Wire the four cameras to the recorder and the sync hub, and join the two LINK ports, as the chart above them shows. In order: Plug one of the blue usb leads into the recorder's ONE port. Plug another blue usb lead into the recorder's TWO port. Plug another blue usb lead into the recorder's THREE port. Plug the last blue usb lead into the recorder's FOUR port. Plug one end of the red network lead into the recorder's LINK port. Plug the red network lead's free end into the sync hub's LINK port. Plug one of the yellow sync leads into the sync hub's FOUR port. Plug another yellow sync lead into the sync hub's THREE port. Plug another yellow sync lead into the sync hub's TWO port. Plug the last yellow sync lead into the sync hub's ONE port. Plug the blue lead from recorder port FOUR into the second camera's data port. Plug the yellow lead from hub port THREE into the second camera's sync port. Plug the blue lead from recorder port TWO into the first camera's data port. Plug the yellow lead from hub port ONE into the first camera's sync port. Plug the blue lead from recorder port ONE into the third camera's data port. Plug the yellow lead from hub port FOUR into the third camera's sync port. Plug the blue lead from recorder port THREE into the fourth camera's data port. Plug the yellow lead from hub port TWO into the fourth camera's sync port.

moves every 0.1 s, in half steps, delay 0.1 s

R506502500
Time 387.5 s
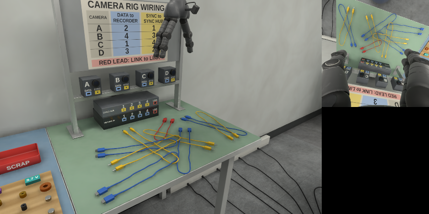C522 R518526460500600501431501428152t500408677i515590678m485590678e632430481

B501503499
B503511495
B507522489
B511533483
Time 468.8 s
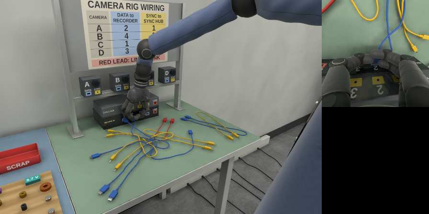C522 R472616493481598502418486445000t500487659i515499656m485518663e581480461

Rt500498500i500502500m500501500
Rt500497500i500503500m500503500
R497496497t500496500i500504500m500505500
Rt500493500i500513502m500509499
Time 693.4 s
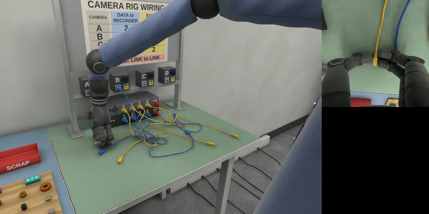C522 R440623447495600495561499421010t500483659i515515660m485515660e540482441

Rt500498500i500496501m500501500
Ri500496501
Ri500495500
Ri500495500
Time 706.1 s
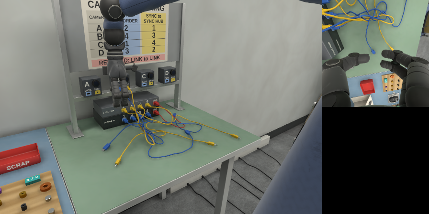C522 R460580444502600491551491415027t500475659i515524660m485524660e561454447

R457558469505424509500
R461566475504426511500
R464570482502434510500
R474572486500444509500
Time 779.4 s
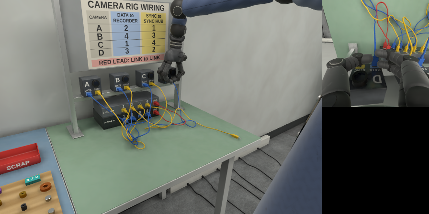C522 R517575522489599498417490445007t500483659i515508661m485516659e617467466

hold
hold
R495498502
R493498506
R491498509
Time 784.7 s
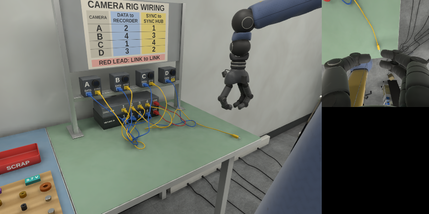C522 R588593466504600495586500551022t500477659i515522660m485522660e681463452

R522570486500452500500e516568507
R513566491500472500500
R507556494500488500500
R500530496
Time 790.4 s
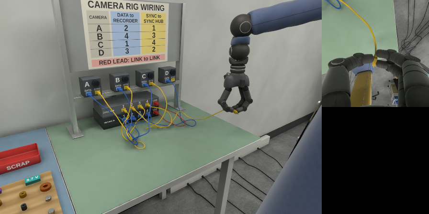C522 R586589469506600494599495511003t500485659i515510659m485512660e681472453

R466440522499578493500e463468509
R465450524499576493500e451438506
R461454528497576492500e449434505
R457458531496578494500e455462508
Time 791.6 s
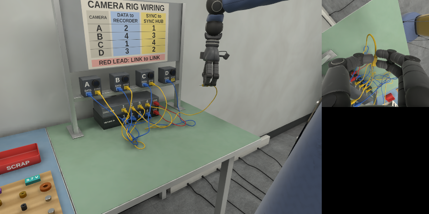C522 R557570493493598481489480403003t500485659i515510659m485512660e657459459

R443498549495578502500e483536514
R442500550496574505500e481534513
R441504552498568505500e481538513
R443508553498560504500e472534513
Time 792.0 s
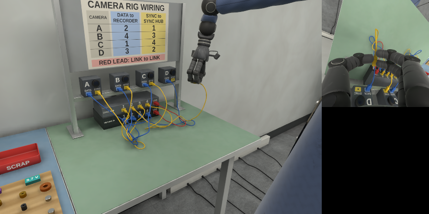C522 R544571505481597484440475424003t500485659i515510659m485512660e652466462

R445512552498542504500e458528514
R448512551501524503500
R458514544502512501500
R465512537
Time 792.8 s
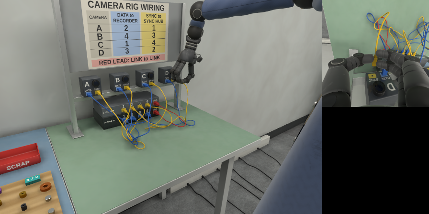C522 R531575519476596488425474440003t500485659i515510659m485512660e638471465

hold
hold
R497498497
hold
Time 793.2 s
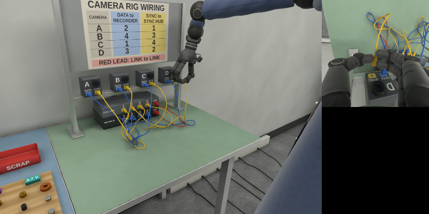C522 R530575519476596488425474440003t500485659i515510659m485512660e638471465

R499496497
hold
hold
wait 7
R493494506496498498500
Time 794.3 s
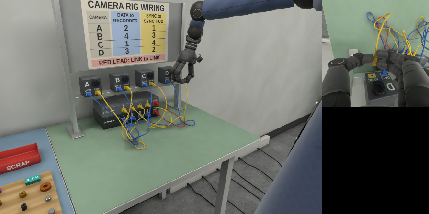C522 R530575519476596488425474440003t500485659i515510659m485512660e638471465

R489490515495498496500
R485492517497498497500
R487496514
R492498512
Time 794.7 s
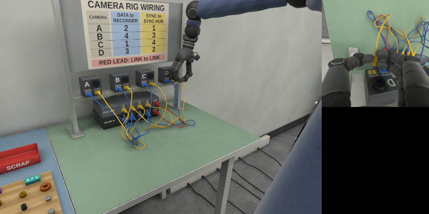C522 R528575523478596485425474439003t500485659i515510659m485512660e630470466

R494498508
R493500506
R492502503
R494500504
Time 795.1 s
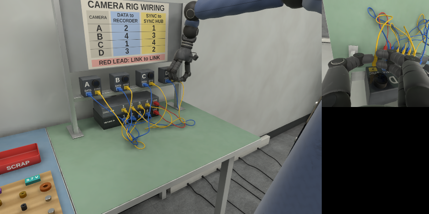C522 R526575525478596485425474439003t500485659i515510659m485512660e627471466

R496498505
R497496503
R497494501
hold
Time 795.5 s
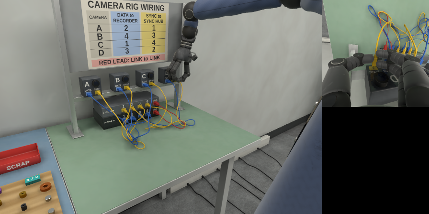C522 R526575526478596485425474439003t500485659i515510659m485512660e626471466

hold
hold
R497496501
R494496504
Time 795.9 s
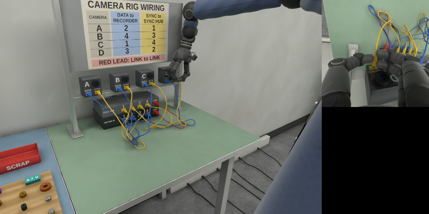C522 R526575527478596485425474439003t500485659i515510659m485512660e625471466

R492496507
R491496509
R489496510
R491496509
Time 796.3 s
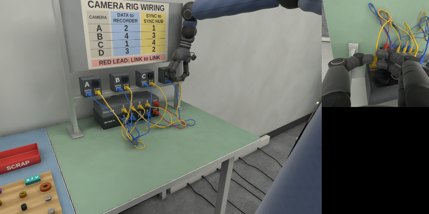C522 R525575528478596485425474439004t500485659i515510659m485512660e622471466

R492494507
hold
hold
R497494501
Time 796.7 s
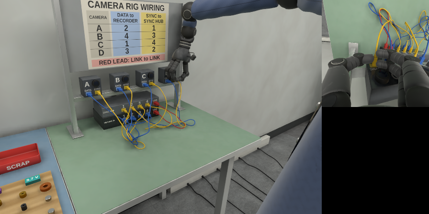C522 R525575528478596485425474439004t500485659i515510659m485512660e622472466

R500494496e498496499
R501494494
hold
hold
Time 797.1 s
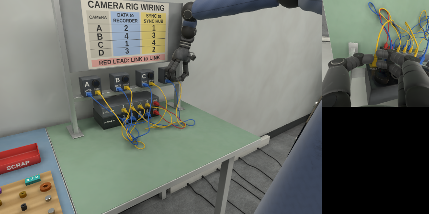C522 R525575528478596486425474439004t500485659i515510659m485512660e624470466

Rt500514491i500490494m500487493
Rt500505496i500499498m500496497
Rt500495500i500508500m500506499
Rt500492502i500512501m500510500
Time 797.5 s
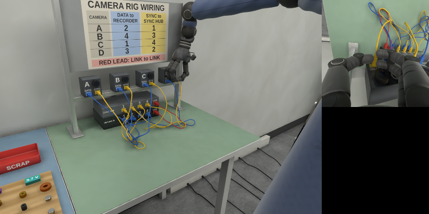C522 R525575528478596485425474439006t500484658i515511659m485513660e624470466

Rt500491501i500512501m500510500
Rt500495500i500506501m500506501
Rt500499499m500502500
hold
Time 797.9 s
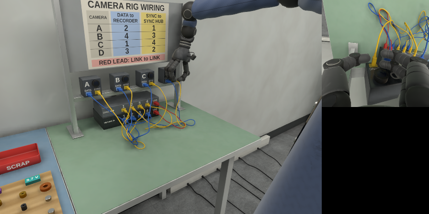C522 R525575528478596485425474439023t500477659i515522660m485522660e623470466

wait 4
R502496496
hold
hold
hold
R508488482
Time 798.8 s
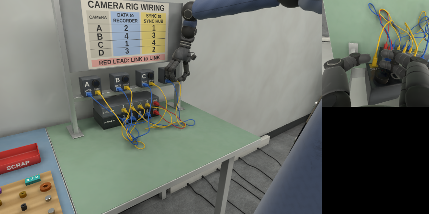C522 R525575528478596485425474439023t500477659i515522660m485522660e624470466

R519478463
R528470443
R530466426504502500500
R525460406507504499500e578482487
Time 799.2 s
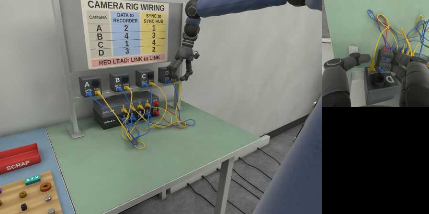C522 R529572521478597486425474439023t500477659i515522660m485522660e633469465

R522460400510504498500e570480486
R511472432
R503490475
hold
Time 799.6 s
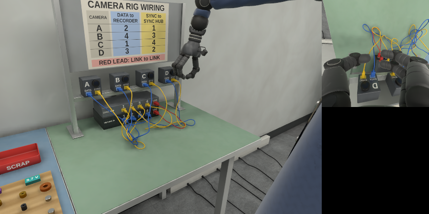C522 R533565503479597493423479439023t500477659i515522660m485522660e648465463

R497500501498500499500
R499494488t500496500i500504500m500503500
R500476447507502499500t500487502i500512500m500512500
R498462404514504498500t500485506i500520512m500520512
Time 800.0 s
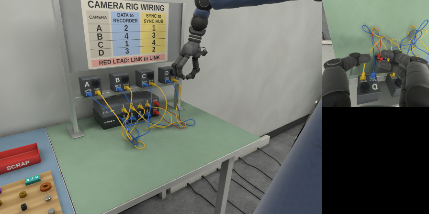C522 R533565502479598493423479440027t500475659i515524660m485524660e650464462

R492456382517506497500t500480515i500519516m500520516e523474488
R482458380518506495500t500473515i500524514m500524514e500466491
R472460384516506494500t500471510i500524507m500524507e478464494
R465464385515506496500t500471503i500524502m500523502e460464497
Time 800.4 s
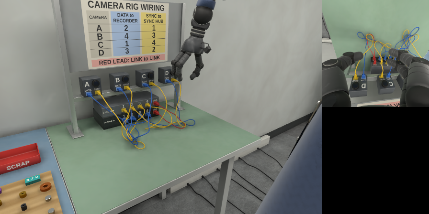C522 R531556478481598507420489441083t500446675i515551677m485552677e651457460

R459468387513506495500t500477501i500527501m500527501e441462499
R454470389513504495500t500477499i500521501m500522501e427454497
R452482399511502496500t500484500e417428484
R455492411508502497500t500492499i500510499m500510499e417408471
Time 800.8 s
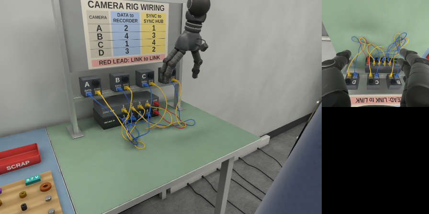C522 R522550455485597519418498444148t500413677i515583679m485583679e635444458

R466510436t500497499e437442480
R477524459e460490497
R489520482t500499500m500501500
hold
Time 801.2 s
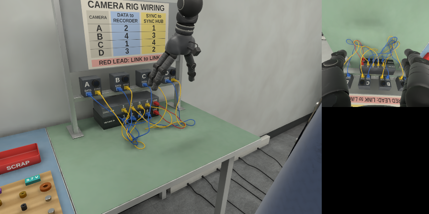C522 R515553443486597522417501444152t500408676i515591678m485591678e624436455

hold
hold
hold
R500498496
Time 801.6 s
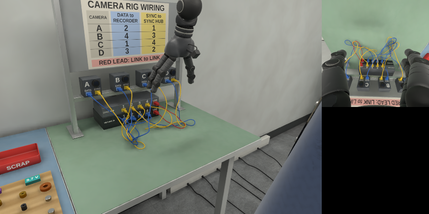C522 R515553443486597521417500444152t500408677i515591678m485591678e624436455

hold
hold
R499498497
hold
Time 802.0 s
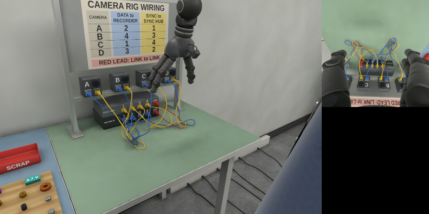C522 R515553443486597521417500444152t500408677i515591678m485591678e624436455

hold
hold
hold
hold
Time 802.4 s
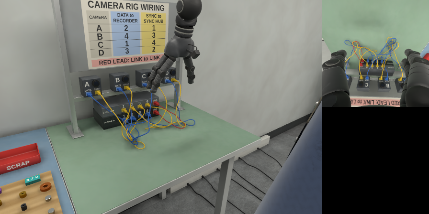C522 R515554443486597521417500444152t500408677i515591678m485591678e624436455

hold
hold
hold
hold
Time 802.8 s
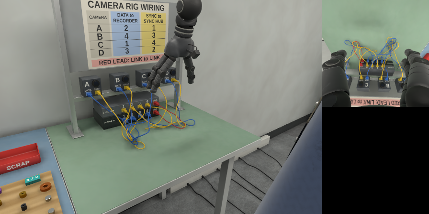C522 R515554443486597521417500444152t500408677i515591678m485591678e624436455

done
